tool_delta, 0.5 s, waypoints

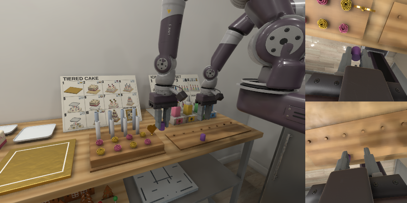R 268 277 668, 0 100 1, 91 -1 42, 36. L 44 239 496, 0 100 1, 91 0 42, 23. Base. Camera 376, 1 29 96, 100 -3 0

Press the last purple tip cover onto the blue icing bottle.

R443459524501500500500 L499432448500500500478 B500500500
